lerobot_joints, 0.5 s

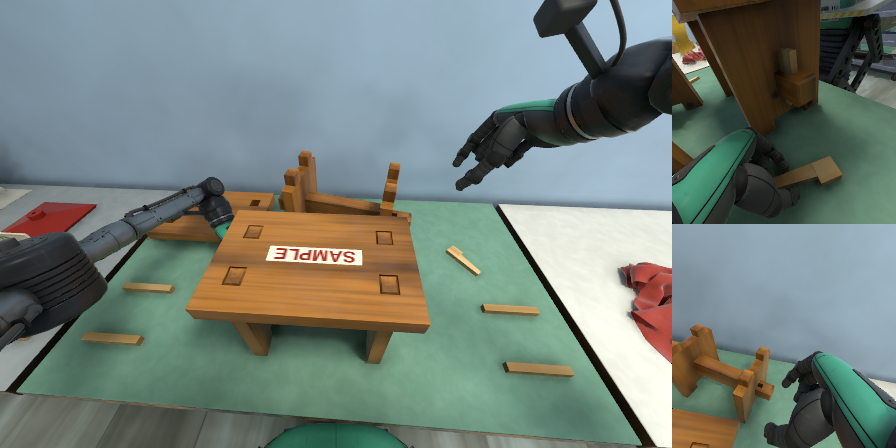R joints 98 80 -72 132 -103 71 -101, 449 -196 1131, 11 42 -90, 97 -26 0, 32, tips 15 14 125, 15 79 126, 7 43 74, -10 40 66, -21 39 60. L joints 70 32 -79 44 110 -102 -92, 459 252 815, -41 17 -90, 37 93 1, 12, tips 16 -28 125, 16 -67 126, 6 -43 74, -10 -40 66, -21 -40 59. Torso joints 273. Base. Head 0 39. Camera 126 0 1330, 71 0 -70, 0 -100 0
{"right_j1.pos": 98.5, "right_j2.pos": 79.7, "right_j3.pos": -71.8, "right_j4.pos": 132.0, "right_j5.pos": -102.9, "right_j6.pos": 70.7, "right_j7.pos": -100.7, "right_grip.pos": 33, "right_thumb_x.pos": 15.5, "right_thumb_y.pos": 14.1, "right_thumb_z.pos": 124.6, "right_index_x.pos": 14.8, "right_index_y.pos": 79.1, "right_index_z.pos": 125.9, "right_middle_x.pos": 6.5, "right_middle_y.pos": 43.3, "right_middle_z.pos": 73.8, "right_ring_x.pos": -9.6, "right_ring_y.pos": 40.0, "right_ring_z.pos": 66.0, "right_little_x.pos": -21.4, "right_little_y.pos": 38.7, "right_little_z.pos": 59.7, "left_j1.pos": 70.3, "left_j2.pos": 31.6, "left_j3.pos": -78.8, "left_j4.pos": 44.1, "left_j5.pos": 109.6, "left_j6.pos": -102.5, "left_j7.pos": -91.7, "left_grip.pos": 12, "left_thumb_x.pos": 16.2, "left_thumb_y.pos": -28.3, "left_thumb_z.pos": 125.2, "left_index_x.pos": 15.6, "left_index_y.pos": -66.6, "left_index_z.pos": 125.7, "left_middle_x.pos": 6.1, "left_middle_y.pos": -43.1, "left_middle_z.pos": 74.0, "left_ring_x.pos": -10.0, "left_ring_y.pos": -40.1, "left_ring_z.pos": 65.9, "left_little_x.pos": -21.1, "left_little_y.pos": -39.5, "left_little_z.pos": 59.2, "t1.pos": 272.7, "forward.pos": 0.0, "left.pos": 0.0, "turn_left.pos": 0.0, "pan.pos": 0.0, "tilt.pos": 39.1}

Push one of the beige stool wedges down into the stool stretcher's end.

{"right_j1.pos": 98.4, "right_j2.pos": 79.5, "right_j3.pos": -71.8, "right_j4.pos": 131.9, "right_j5.pos": -103.0, "right_j6.pos": 70.7, "right_j7.pos": -100.7, "right_grip.pos": 33, "right_thumb_x.pos": 15.7, "right_thumb_y.pos": 14.4, "right_thumb_z.pos": 124.1, "right_index_x.pos": 14.8, "right_index_y.pos": 79.1, "right_index_z.pos": 125.9, "right_middle_x.pos": 6.6, "right_middle_y.pos": 43.5, "right_middle_z.pos": 73.0, "right_ring_x.pos": -9.7, "right_ring_y.pos": 40.0, "right_ring_z.pos": 66.0, "right_little_x.pos": -21.2, "right_little_y.pos": 38.6, "right_little_z.pos": 59.7, "left_j1.pos": 70.2, "left_j2.pos": 31.5, "left_j3.pos": -78.9, "left_j4.pos": 43.7, "left_j5.pos": 109.5, "left_j6.pos": -102.4, "left_j7.pos": -91.9, "left_grip.pos": 0, "left_thumb_x.pos": 14.8, "left_thumb_y.pos": -35.4, "left_thumb_z.pos": 123.8, "left_index_x.pos": 15.6, "left_index_y.pos": -58.4, "left_index_z.pos": 125.1, "left_middle_x.pos": 6.0, "left_middle_y.pos": -43.3, "left_middle_z.pos": 73.7, "left_ring_x.pos": -10.1, "left_ring_y.pos": -40.0, "left_ring_z.pos": 65.4, "left_little_x.pos": -20.9, "left_little_y.pos": -39.5, "left_little_z.pos": 59.2, "t1.pos": 272.7, "forward.pos": -0.1, "left.pos": 0.0, "turn_left.pos": 0.0, "pan.pos": 0.0, "tilt.pos": 39.1}
